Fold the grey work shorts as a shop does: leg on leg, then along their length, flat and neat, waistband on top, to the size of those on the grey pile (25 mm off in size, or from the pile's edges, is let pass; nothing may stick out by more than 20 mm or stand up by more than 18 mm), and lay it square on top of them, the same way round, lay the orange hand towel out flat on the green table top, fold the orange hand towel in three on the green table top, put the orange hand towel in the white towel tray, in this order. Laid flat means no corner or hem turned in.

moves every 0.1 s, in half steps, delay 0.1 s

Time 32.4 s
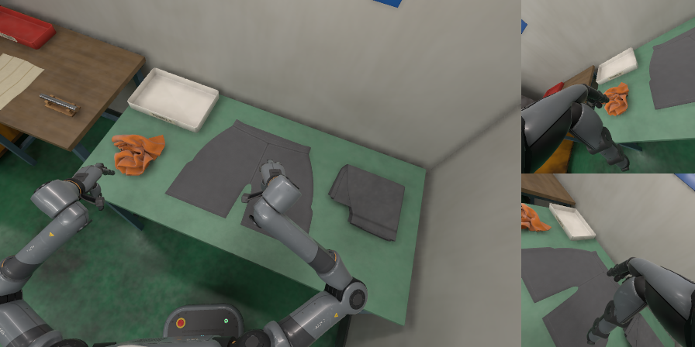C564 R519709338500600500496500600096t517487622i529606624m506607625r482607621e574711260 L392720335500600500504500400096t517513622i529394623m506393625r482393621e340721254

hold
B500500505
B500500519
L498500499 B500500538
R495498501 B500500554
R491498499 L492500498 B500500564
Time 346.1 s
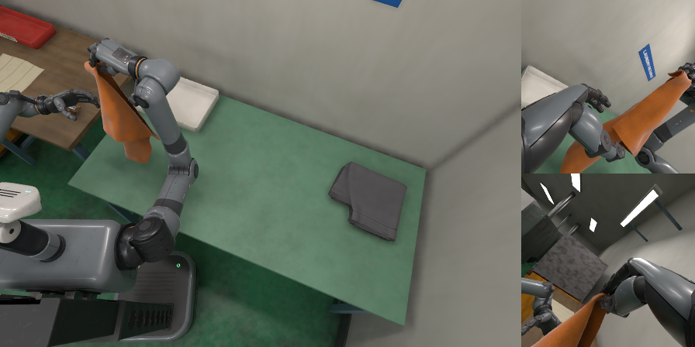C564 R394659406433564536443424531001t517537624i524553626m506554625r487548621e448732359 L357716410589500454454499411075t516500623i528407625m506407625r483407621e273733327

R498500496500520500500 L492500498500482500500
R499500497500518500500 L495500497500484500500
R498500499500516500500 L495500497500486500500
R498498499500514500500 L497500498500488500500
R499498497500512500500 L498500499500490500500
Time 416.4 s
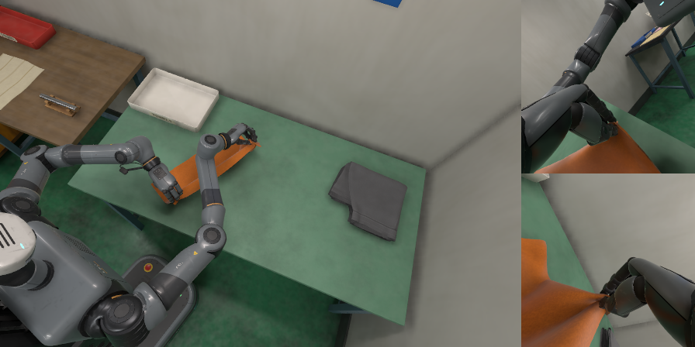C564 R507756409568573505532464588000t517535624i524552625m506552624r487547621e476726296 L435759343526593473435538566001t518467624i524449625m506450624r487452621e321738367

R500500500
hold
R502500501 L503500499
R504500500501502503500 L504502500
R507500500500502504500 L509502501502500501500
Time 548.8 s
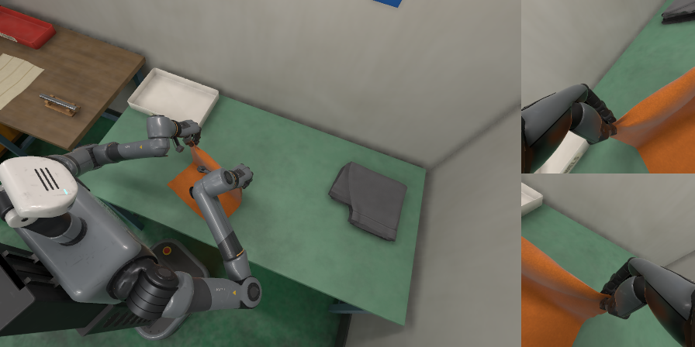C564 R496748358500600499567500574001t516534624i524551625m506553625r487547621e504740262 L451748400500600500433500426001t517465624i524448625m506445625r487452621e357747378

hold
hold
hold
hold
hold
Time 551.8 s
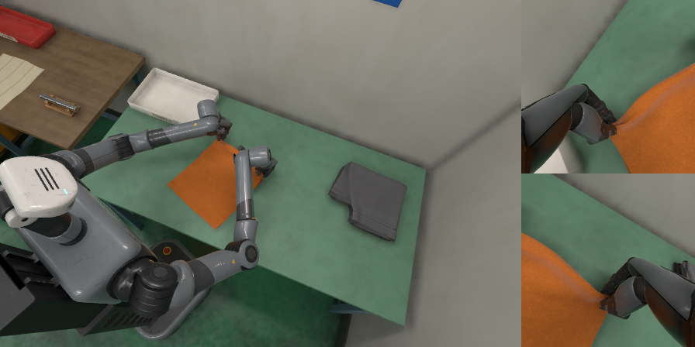C564 R521783387479595478564531571001t516534624i524550624m506553624r487547621e500733291 L476782428479595477437468429001t517464624i524449625m506446625r487452621e388736384

R513516514497500501500 L513516514497500501500
R509516512497500501500 L510514511497500501500
R507512511499500502500 L508514509
R507512508499500502500 L506512510499500502500
R507510508499500502500 L505510507
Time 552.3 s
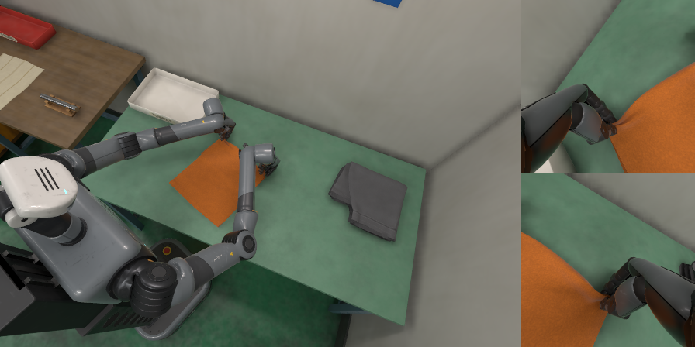C564 R524787390477594476563533570001t516534624i524550624m506553624r487547621e498731296 L478786431477594474437466430001t517464624i524449625m506446625r487452621e394733384

R504506505 L504504505
R502502501 L502502501
hold
hold
Rt505530488i499484493m500491496r500501500 Lt504470487i499518492
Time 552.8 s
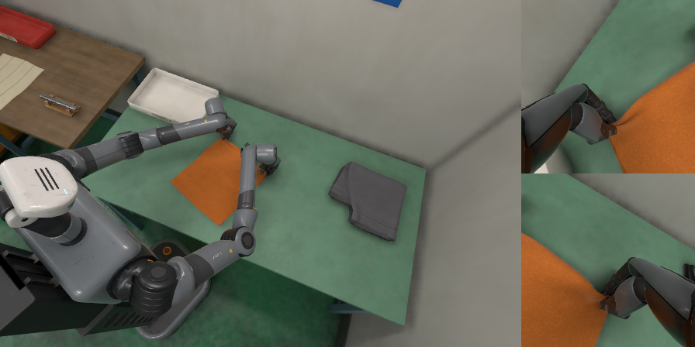C564 R524787390477594475563534570001t516534624i524550624m506553624r487547621e498730297 L479786432477594474437466430001t517464624i524449625m506446625r487452621e395733384

Rt503519493i500494498m500499499r499508502 Lt502482493i499508497m500501498r499492502
Rt502498499i501514501m500511500r498519502 Lt500505499i501487501m500486500r498480502
Rt501481500i503527500m500522500r498526500 Lt500522500i502476500m500481500r497470501
Rt501477500i502524500m500520500 Lt500525501i503473499m500477500r498480499
Rt500482500i502517499m500514500r499510499 Lt500518500m500486500
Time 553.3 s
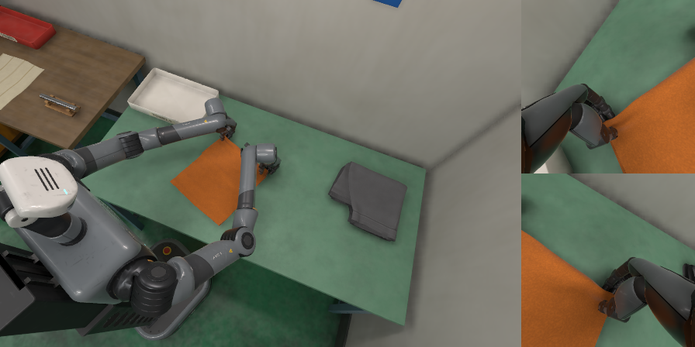C564 R524788390477594475563534570036t517520624i526573625m506572625r485572622e498731297 L479787432477594474437466430037t517481624i526427626m506427625r485425622e395733384

Rt500494500m500509500r499508499 Lt500506500i501493499r500495499
Rt500499500m500505500
hold
Rr500501500 Lt500499500
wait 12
R500498500
R500492500 L500494500
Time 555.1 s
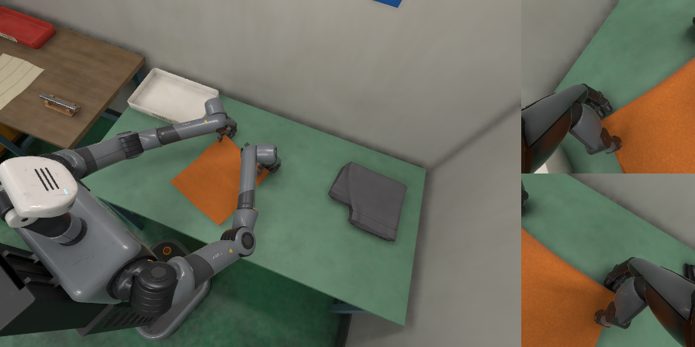C564 R524787390477594475563534570050t517513624i527580624m506580625r484580621e498730297 L479787432477594474437466430049t517486624i527420625m506420625r484420621e395733384

R500486500 L500488500
R500484500 L500482500
R500482500 L500482500
R500480500 L500480500
R500478500 L500478500
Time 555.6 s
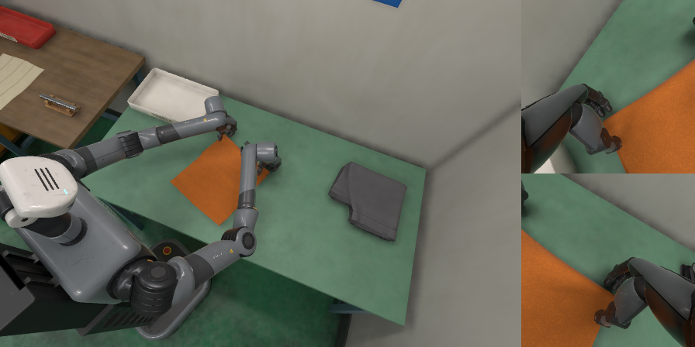C564 R524783390477594475563534570050t517513624i527580624m506580625r484580621e499730297 L479782432477594474437466430049t517486624i527420625m506420625r484420621e395732385

R499480497501500498500 L498480499
R498480496502500497500 L498482496504500498500
R495482493506500494500 L495482493507500495500
R491482488508498493500 L488482488508498493500
R483482478509498492500 L482480480509498492500
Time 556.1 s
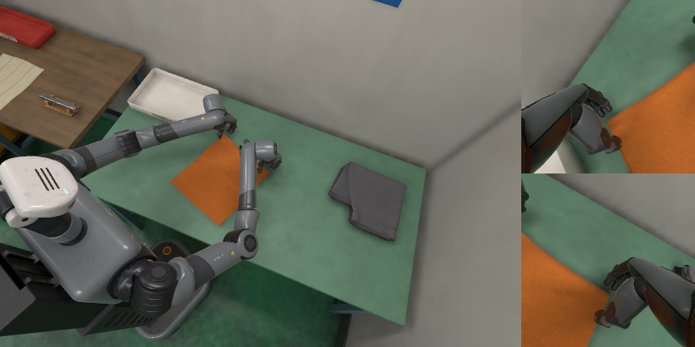C564 R523778389481596479564528571050t517513624i527580624m506580625r484580621e501731293 L478777431481596478436471429049t517486624i527420625m506420625r484420621e390734385

R478482471511500490500 L475482472511500490500e444528497
R473484463511500490500 L470484464511500490500
R467484458509500492500 L465486457512500491500
R463486453509500492500e508522438 L461486452511500493500
R462488450509500492500 L458488450508500493500
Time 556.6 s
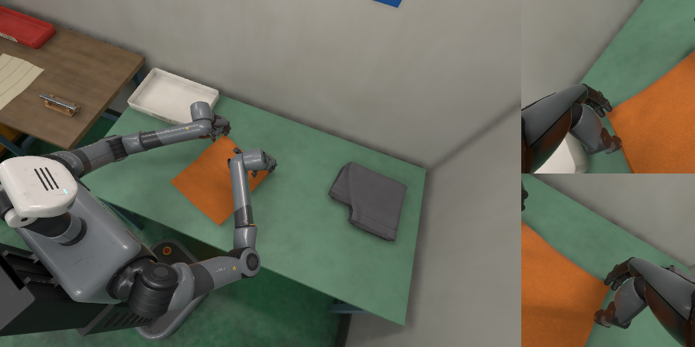C564 R517774381489599488566516574050t517513624i527580624m506580625r484580621e503738277 L471773422489599488435484426049t517486624i527420625m506420625r484420621e374743382

R460492449508500493500 L458492450507500492500
R461494452508500493500 L459494451507500492500
R463496453506500494500 L460496454507500495500
R465498457505498496500 L463496456506500497500
R471498462505498496500 L468498460505500496500
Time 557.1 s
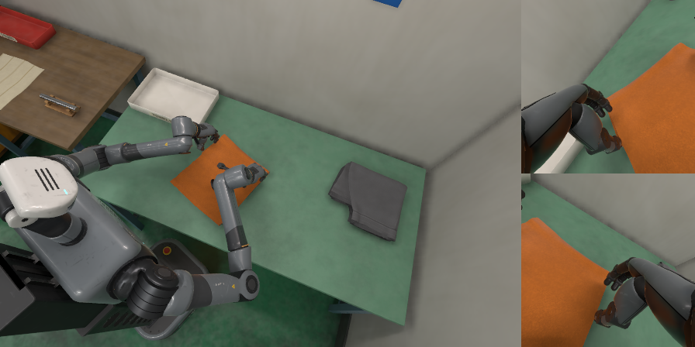C564 R506772368496600496566506575050t517513624i527580624m506580625r484580621e501743262 L460771410496600496434494425049t517486624i527420625m506420625r484420621e359749376

R474500466503500495500 L472500465505500496500
R476500470502500497500 L474500469504500498500e466502487
R478500474504500498500 L477500473503500499500
R487500483 L486500485
L496500495500500500500
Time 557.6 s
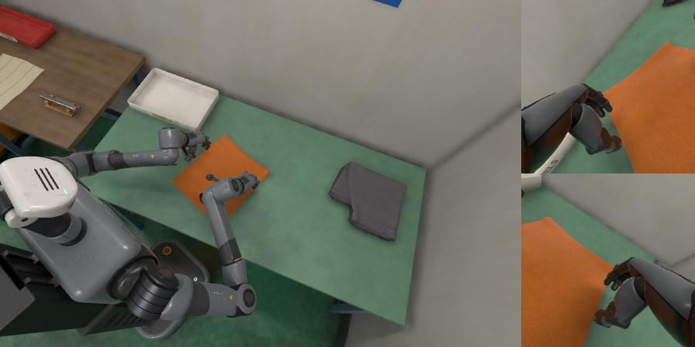C564 R500772360500600500566500575050t517513624i527580624m506580625r484580621e499744254 L452771401499600500434499425049t517486624i527420625m506420625r484420621e351751372

hold
hold
L500500500
hold
hold
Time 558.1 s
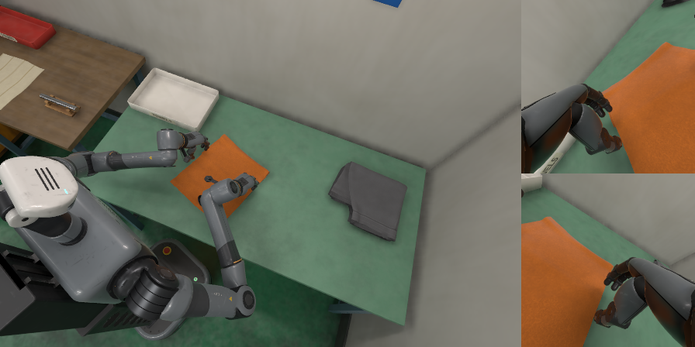C564 R499772360500600500566500575050t517513624i527580624m506580625r484580621e499744254 L452771401499600499434499425049t517486624i527420625m506420625r484420621e351751372

hold
hold
R498502499t500503500i500499500m500499500r500499500 L500504500t500497500i500501500m500501500r500501500
R499508497t500507500i500497500m500498500 L500508500t500493499i500503500m500502499
R499514497t500502500i500499500m500499500r500499500 L498514499t500498500i500501500m500501500
R499518497t500499500m500499500 L498520499t500502500
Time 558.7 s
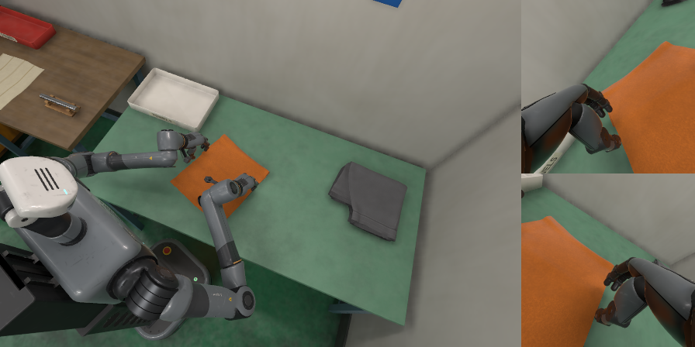C564 R499773359500600500566500575045t517517624i526578624m506579625r485579621e499745254 L452773401499600499434499425043t517482623i526422625m506421624r485421621e350751371

R498524499501500498500 L498526499501500498500t500503500
R498532499 L498532499
R497536498e496502491 L498536499
R497538498 L498538499
R499536497501500498500 L498538499
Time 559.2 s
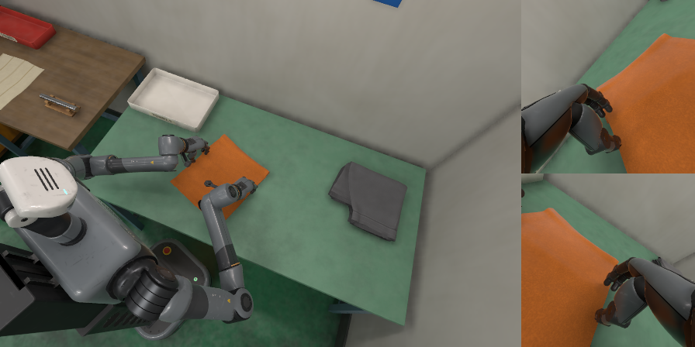C564 R499783359500600500566500575047t517515624i526579624m506578625r485579621e497746252 L452782401500600500434500425047t517485623i526421625m506421625r485421621e348752369

R498534496 L499534497501500498500
R497528498 L499526497
R499522497 L498520499
R498516499 L498516499
R500510500 L498512499
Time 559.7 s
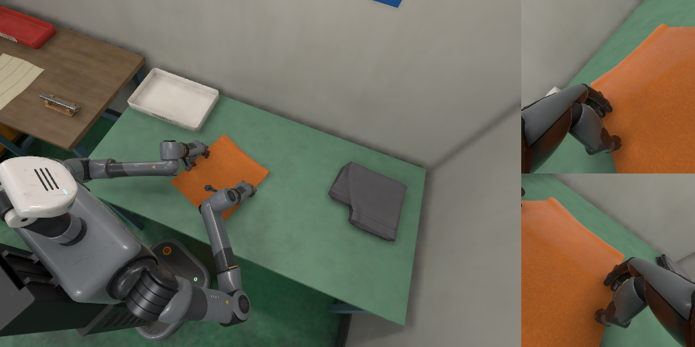C564 R498789358501600500566499575047t517515624i526579624m506578625r485579621e495747250 L452788401501600500434501425047t517485623i526421625m506421625r485421621e347753366

R500506500
hold
Li500501500
L500506500
Lm500501500
R500504500500500500500
R500508500i500499501 L498508499
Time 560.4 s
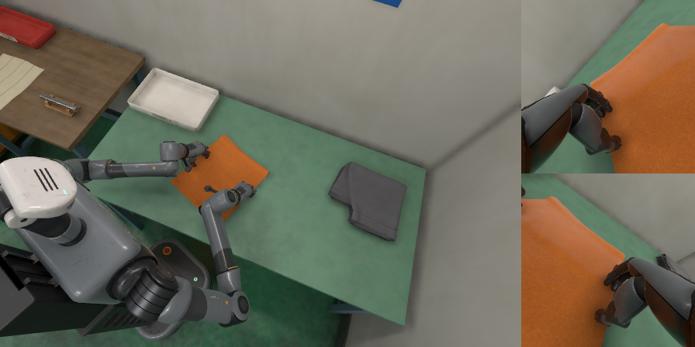C564 R498789358502600501566498575047t517515624i526579624m506578624r485579621e495747250 L452788401502600501434502425047t517485623i526421624m506421625r485421621e346753366

hold
R500508500m500501500 L498508499
L500510500
hold
R500510500
Ri500500499
Li500501501
Rm500501501
hold
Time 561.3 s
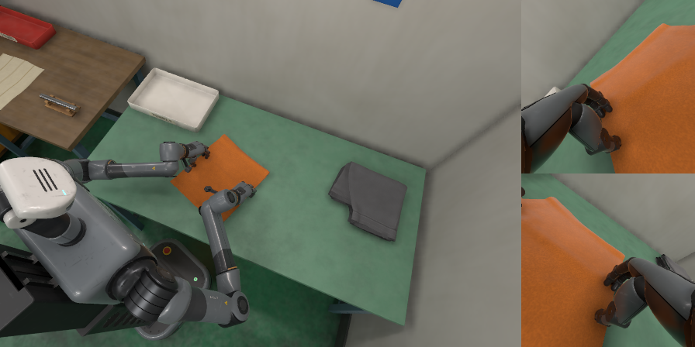C564 R498790358502600501566498575047t517515624i526579624m506579625r485579621e495748250 L452788401502600501434502425046t517485623i526422625m506422624r485421621e346753366

hold
Rt500505500i500495500m500495500r500495500 L498510499499500502500t500495500i499507499m500505500r500505500
R500510500
Rt500505500m500495500r500495500 L500510500500500500500m500505500r500505500
Rt500505500i500496500m500495500r500495500 Lt500496500i500505500m500505500r500505500
Ri500496500m500495500r500495500 Lr500505500
